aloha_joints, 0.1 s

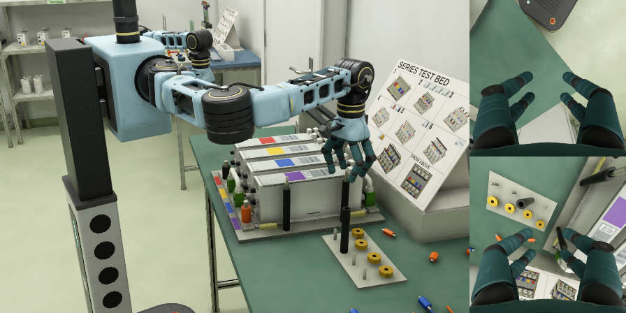R joints 87 93 -81 101 91 -95 -91, 389 -499 179, 1 0 -100, -15 99 0, 42, tips 19 -29 131, 19 29 131, -19 27 130, -19 -27 131. L joints 85 65 -81 136 92 -95 13, 339 195 165, 0 0 -100, -53 85 0, 43, tips 19 29 131, 19 -30 131, -19 -29 131, -19 29 131. Torso joints 727. Base. Camera -297 -1282 645, 42 82 -39, 88 -47 -3
[1.489, 1.134, -1.408, 2.371, 1.613, -1.657, 0.220, 0.38, 0.019, 0.029, 0.131, 0.019, -0.030, 0.131, -0.019, -0.029, 0.131, -0.019, 0.029, 0.131, 1.521, 1.630, -1.420, 1.767, 1.589, -1.663, -1.582, 0.38, 0.019, -0.029, 0.131, 0.019, 0.029, 0.131, -0.019, 0.027, 0.130, -0.019, -0.027, 0.131, 0.727, 0.000, 0.000, 0.000]

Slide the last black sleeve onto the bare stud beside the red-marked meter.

[1.491, 1.134, -1.408, 2.371, 1.614, -1.657, 0.221, 0.38, 0.019, 0.029, 0.131, 0.019, -0.030, 0.131, -0.019, -0.029, 0.131, -0.019, 0.029, 0.131, 1.507, 1.677, -1.402, 1.777, 1.594, -1.668, -1.104, 0.37, 0.019, -0.029, 0.131, 0.019, 0.029, 0.131, -0.019, 0.029, 0.131, -0.019, -0.029, 0.131, 0.727, 0.000, 0.000, 0.000]
